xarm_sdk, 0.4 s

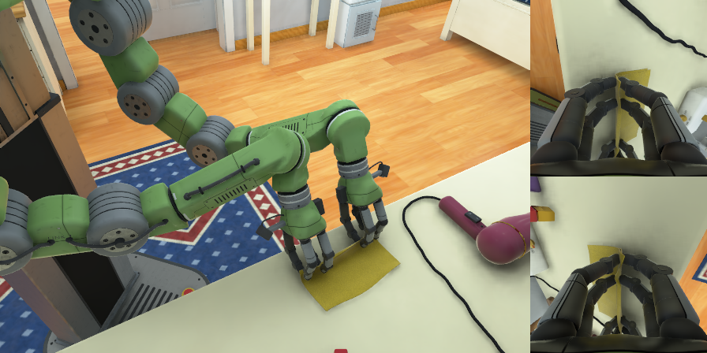R 554 4 24, 37 -31 -88, -68 56 -48, 0, tips 18 -3 147, 18 10 146, -18 6 147, -18 -9 147. L 647 116 24, 37 -30 -88, 68 -56 48, 0, tips 18 4 147, 18 -10 146, -18 -7 147, -18 7 147. Camera 582 -421 694, -21 68 -70, 95 30 1
right.set_servo_cartesian([554.4, 4.1, 24.1, -151.4, 0.0, -129.7])
right.set_gripper_position(0)
right.move_thumb(17.8, -2.8, 146.6)
right.move_index(18.4, 10.3, 146.1)
right.move_middle(-18.4, 6.4, 146.9)
right.move_ring(-18.4, -8.9, 147.1)
left.set_servo_cartesian([647.1, 116.3, 24.5, 151.2, -0.1, 50.7])
left.set_gripper_position(0)
left.move_thumb(18.2, 4.5, 146.9)
left.move_index(18.4, -10.0, 146.1)
left.move_middle(-18.4, -7.2, 146.9)
left.move_ring(-18.4, 6.7, 147.0)

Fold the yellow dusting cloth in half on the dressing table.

right.set_servo_cartesian([554.3, 3.9, 24.5, -151.4, 0.0, -129.7])
right.set_gripper_position(4)
right.move_thumb(18.4, 30.3, 121.6)
right.move_index(18.4, -34.2, 112.4)
right.move_middle(-18.4, -39.9, 108.4)
right.move_ring(-18.4, 37.9, 109.1)
left.set_servo_cartesian([647.2, 116.2, 24.9, 151.2, -0.1, 50.6])
left.move_thumb(18.3, -29.9, 121.9)
left.move_index(18.4, 34.9, 112.1)
left.move_middle(-18.4, 38.4, 110.3)
left.move_ring(-18.4, -38.3, 110.1)
